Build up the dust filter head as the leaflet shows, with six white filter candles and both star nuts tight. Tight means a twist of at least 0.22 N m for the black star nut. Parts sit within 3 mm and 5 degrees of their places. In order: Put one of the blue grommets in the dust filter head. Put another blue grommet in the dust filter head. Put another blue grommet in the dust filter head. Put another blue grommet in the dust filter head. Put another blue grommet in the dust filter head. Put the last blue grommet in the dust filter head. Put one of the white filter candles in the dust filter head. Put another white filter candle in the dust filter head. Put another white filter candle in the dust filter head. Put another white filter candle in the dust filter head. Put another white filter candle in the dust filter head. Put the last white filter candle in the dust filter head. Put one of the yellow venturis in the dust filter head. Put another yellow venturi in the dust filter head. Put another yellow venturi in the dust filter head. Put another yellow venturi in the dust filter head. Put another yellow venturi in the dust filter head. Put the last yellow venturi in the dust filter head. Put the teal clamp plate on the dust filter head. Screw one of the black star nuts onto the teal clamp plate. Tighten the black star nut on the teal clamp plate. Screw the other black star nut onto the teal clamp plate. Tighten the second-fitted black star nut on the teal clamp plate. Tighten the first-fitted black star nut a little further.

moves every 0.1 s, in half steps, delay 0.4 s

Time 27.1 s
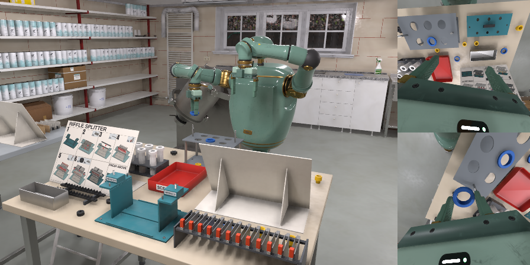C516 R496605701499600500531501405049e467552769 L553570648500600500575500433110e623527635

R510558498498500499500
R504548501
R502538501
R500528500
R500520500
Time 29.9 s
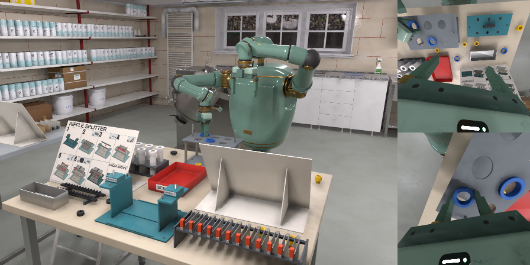C516 R508634695500600500531500405049e469569756 L553570648500600500575500433110e623527635

hold
hold
hold
hold
R500500500500500500514
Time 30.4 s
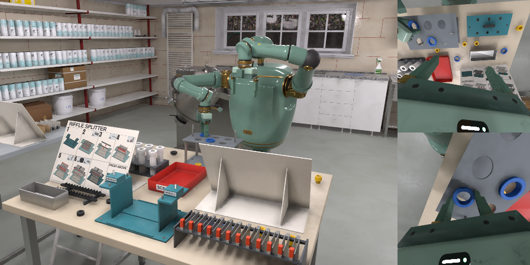C516 R508634695500600500531500405049e469569756 L553570648500600500575500433110e623527635

R500500500500500500513
hold
hold
R502494501
R502484501
R502472501
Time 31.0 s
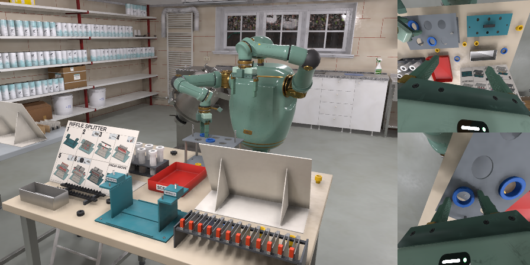C516 R508634695500600500531500405062e469569756 L553570648500600500575500433110e623527635

R502460501
R500444500
R500430500500498500500
R496422505500496500500
R491418508
R482422516501496498500
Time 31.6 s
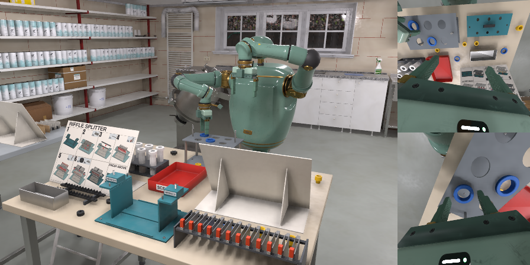C516 R508628695500600500531500405062e469566756 L553570648500600500575500433110e623527635

R471432528501496498500
R461442538500496500500
R453452544500496500500
R448462550502496501500
R444468555502496501500
